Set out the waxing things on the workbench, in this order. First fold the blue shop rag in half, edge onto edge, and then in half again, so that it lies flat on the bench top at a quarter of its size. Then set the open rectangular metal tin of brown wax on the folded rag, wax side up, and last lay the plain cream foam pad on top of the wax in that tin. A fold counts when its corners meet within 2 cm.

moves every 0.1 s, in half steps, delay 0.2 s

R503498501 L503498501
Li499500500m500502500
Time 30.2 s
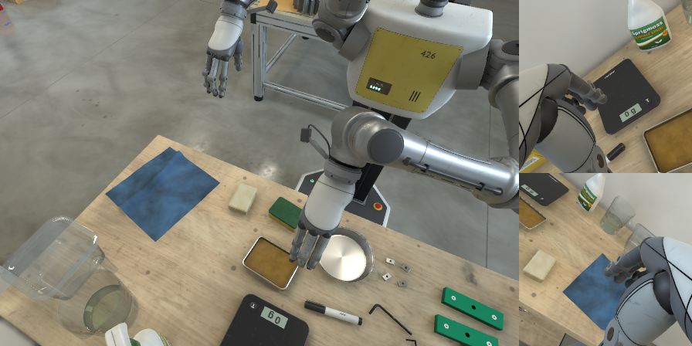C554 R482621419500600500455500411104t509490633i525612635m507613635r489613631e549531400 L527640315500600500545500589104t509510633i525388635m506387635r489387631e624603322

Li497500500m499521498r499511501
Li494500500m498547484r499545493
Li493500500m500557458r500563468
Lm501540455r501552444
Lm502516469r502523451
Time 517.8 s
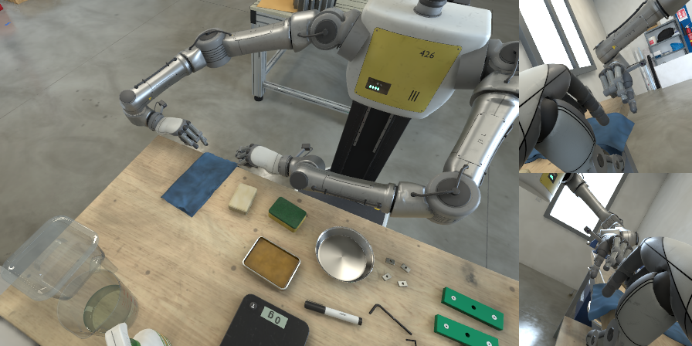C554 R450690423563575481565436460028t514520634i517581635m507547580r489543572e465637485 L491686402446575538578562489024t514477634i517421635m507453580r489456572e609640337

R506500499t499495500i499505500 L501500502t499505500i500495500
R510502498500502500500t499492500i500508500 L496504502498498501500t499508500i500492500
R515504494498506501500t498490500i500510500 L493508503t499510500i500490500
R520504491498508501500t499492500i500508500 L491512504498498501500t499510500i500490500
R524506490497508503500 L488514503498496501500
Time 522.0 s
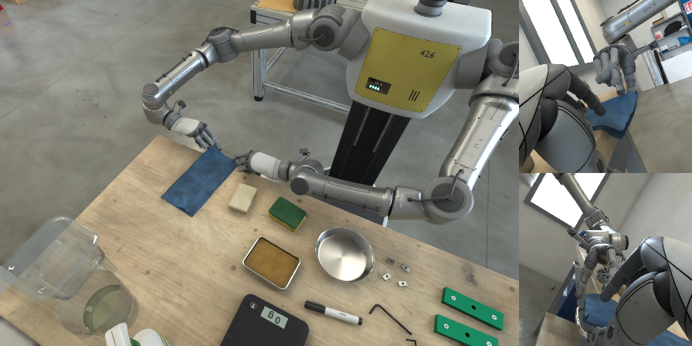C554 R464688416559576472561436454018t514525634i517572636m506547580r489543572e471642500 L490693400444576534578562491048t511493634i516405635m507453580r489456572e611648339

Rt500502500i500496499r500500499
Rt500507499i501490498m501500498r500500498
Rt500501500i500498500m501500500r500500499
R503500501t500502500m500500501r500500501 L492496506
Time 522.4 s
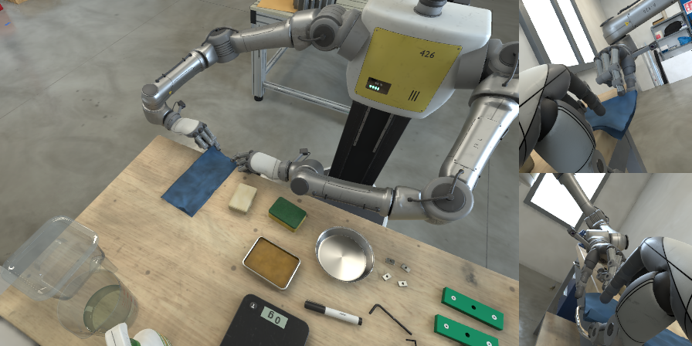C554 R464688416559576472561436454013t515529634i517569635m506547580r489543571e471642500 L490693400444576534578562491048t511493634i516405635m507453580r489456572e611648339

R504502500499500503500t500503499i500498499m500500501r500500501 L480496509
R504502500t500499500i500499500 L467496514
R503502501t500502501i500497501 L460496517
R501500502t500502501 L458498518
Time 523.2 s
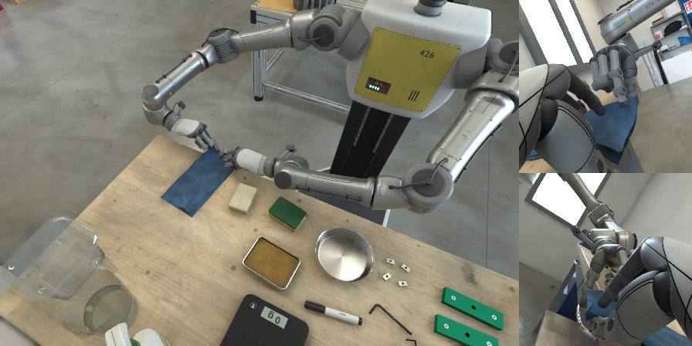C554 R463690416558576471562436455005t516535634i517564636m507547580r489543571e471643500 L479693404445576534578561491048t511493634i516405635m507453580r489456572e599643346

R501496502t501504500i501494499 L500486504t500493500i500508500m500500499r500500499
Rt501504500i501494499 L505484502t500499500i500502500m500500501r500500499
Rt501504500i501495499 L507482501t501498500i500503500r499500500
Rt501505500 L507482501t501497500r500500501
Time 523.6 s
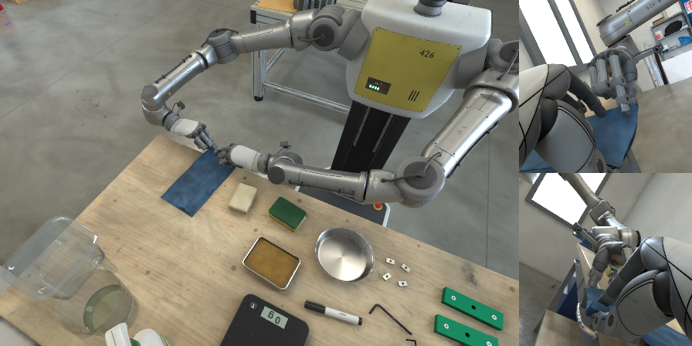C554 R463690416558576471562436455000t517540634i518557636m507547580r489543571e471643500 L475691406445576534578561491045t512492634i516409635m507453580r489456571e596642348

Rt501507499i500495498 L508484499t501497500i500504500
Rt501510497i501491497 L508488499
Rt503523491i504477490m500500497r500500497 L508490499t501498500i500504500
Rt504534484i507466482 L506492499i500504500
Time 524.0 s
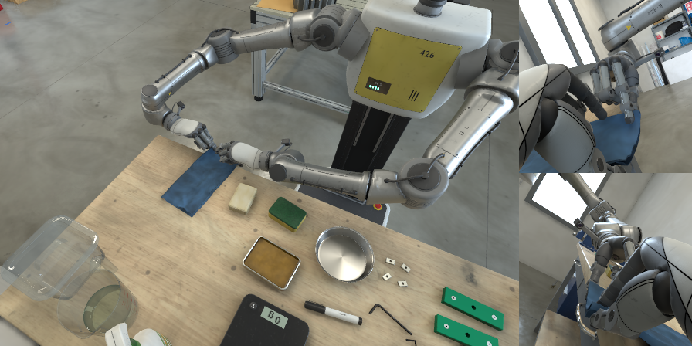C554 R463690417558576471562436455000t517541635i518557636m507547580r489543571e471643500 L476688405444576534578562491039t512488634i516413635m507453581r489456572e597641346

Rt504536482i507465480m500500496r500500497 L506494499t501496500i500505500
Rt504535483m500500497r500500497 L506498499t501494500
Rt504535483i507465481m500500497r500500497 L508502499t502491500i500504500
Rt504535483m500500497r500500497 L508502499t500496500i500506500m500500499r500500499
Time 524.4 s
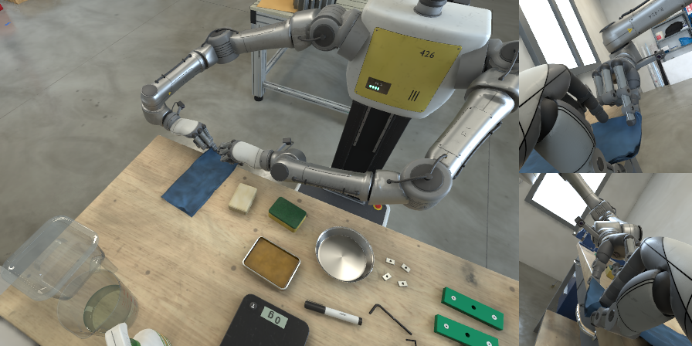C554 R463690416558576471562436455000t517542635i518555636m507547576r489544568e471643500 L477687405444576534578562491033t513485634i516418635m507453581r489456572e598640346

R503498503500500500500t505535483m500500497r500501497 L509502501t500488498i501516497m500500496r500500497
Rt505536482m500500497r500501497 L507502501t500501500i500501500m499500500r500500499
Rt505536482m500500497r500501497 L507502501t500499501i499499501r500500501
Rt505536482m500500497 L508500499t500499501i499498502m500500502
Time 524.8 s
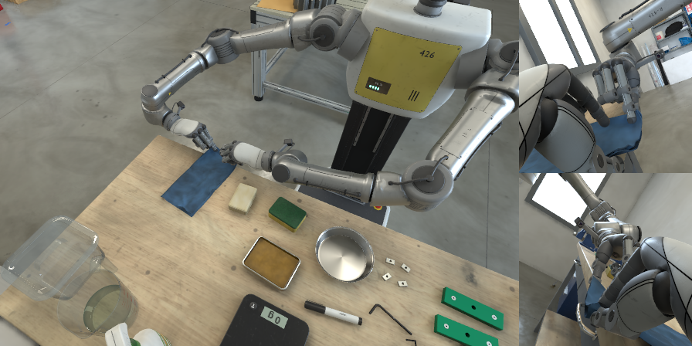C554 R463690417558576472562436455000t517542635i518555636m507547572r489544564e471643500 L478687405444576534578562491017t515475633i517430634m507453578r489456570e599642345

Rt505536482m500501497r500501498 L508500499
Rt505536482 Lt500496499i500503499
Rt505536482m500501499r500502499 Lt501497500i500501500
Rt505536482
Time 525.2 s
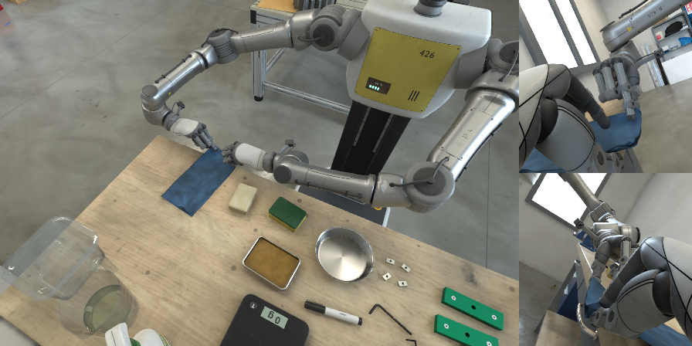C554 R463690417558576472562436455000t517542635i518555636m507548568r489545561e471643500 L479688404444576534578562491018t515474634i516427636m507453580r489456571e600642345

Rt505536482
Rt505536482
Rt505536482 Lt500499500i500503499
Rt505536482 L505500502t500498500i500504499
Rt505536482 L509500501t501492498i501509498m500500499r500500499
Rt505536482 L509500501t500498500i500502500m499500500r500501500
Rt505536482 L508500499t501497501i500502501r500500501
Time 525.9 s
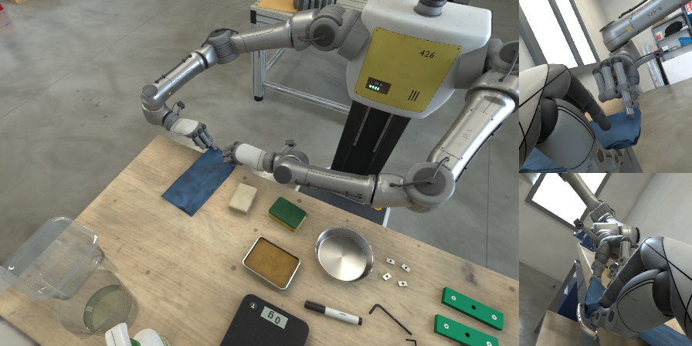C554 R463690417558576472562436455000t517542635i518555636m507548568r489547560e471643500 L479688404444576534578562491012t515470634i517430635m507453580r489456571e600643345

Rt505536482 L508502499t500499501i500501501m500500501r500500501
Rt505536482 L509502501t501496500i500504500
Rt505536482 L507500501t500496499i500504499r500500499
Rt505536482 L506498499t501488497i501511497m500500498r500500497
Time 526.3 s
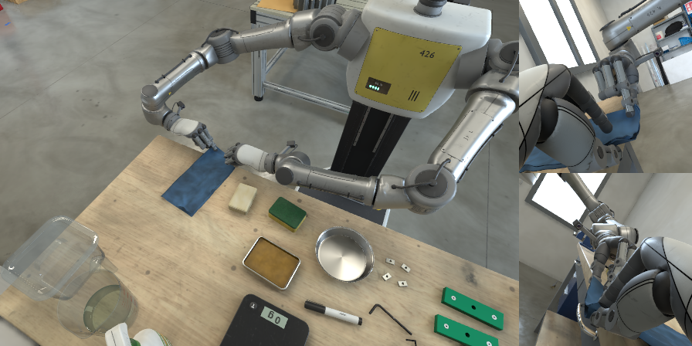C554 R463690417558576472562436455000t517542635i518555636m507548568r489547560e471643500 L480689404444576534578562491007t516466635i517434636m506453580r489457572e601643344

Rt505536482 L506500499t500498500i500502500m499500500r500500499
Rt505536482 L508500499t500499501i500501501m500500501r500500501
Rt505536482 L506500499t499500500i500501500m500500501
Rt505536482 Lt502485495i503515494m500500497r500500498
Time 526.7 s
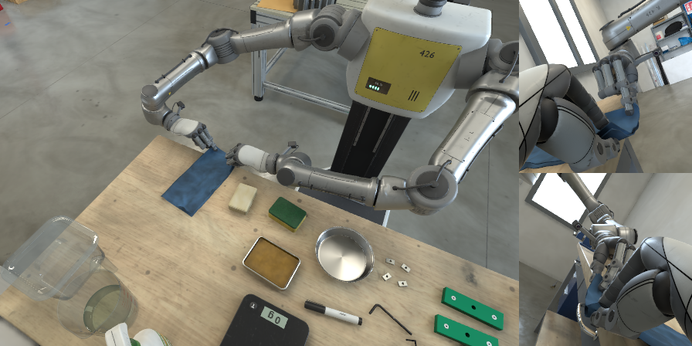C554 R463690417558576472562436455000t517542635i518555636m507548568r489547560e471643500 L481689404444576534578562491000t517460633i518440635m506453580r489457570e602644344

Rt505536482 Lt502481493i504518492r500500497
Rt505536482 Lt500501500i500499500m500500501r500500501
Rt505536482 Lt501489496i500511496m501500500r500499500
Rt505536482 Lt502477490i501522489m500500497r500499498
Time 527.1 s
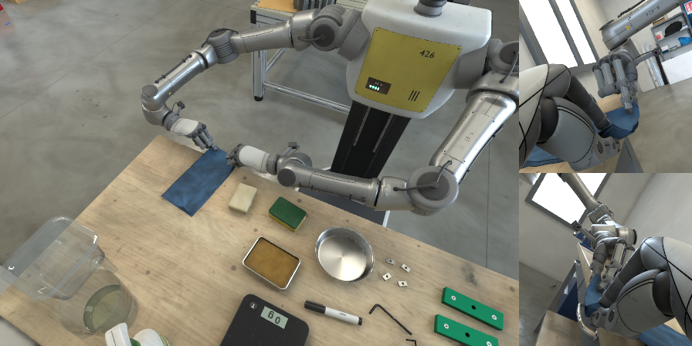C554 R463690417558576472562436455000t517542635i518555636m507548568r489547560e471643500 L482690404444576534578562491000t517458633i520442634m506453578r489457569e602644344

Rt505536482 Lt503470486i504528485r500500497
Rt505536482 Lt503470486i505528485m500500497r500500497
Rt505536482 Lt503470486m500500497r500500497
Rt505536482 Lt503470486m500500497r500500497
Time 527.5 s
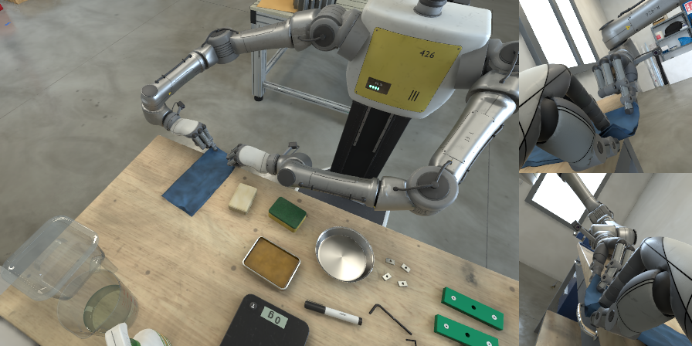C554 R463690417558576472562436455000t517542635i518555636m507548568r489547560e471643500 L482690404444576534578562491000t517458633i518443634m507453576r489456568e602644344

Rt505536482 Lt503470485i505529484m500500497r500499497
Rt505536482 Lt503469485m500500497r500499497
Rt505536482 Lt503469485m500500497r500499497
Rt505536482 Lt503470485m500500497
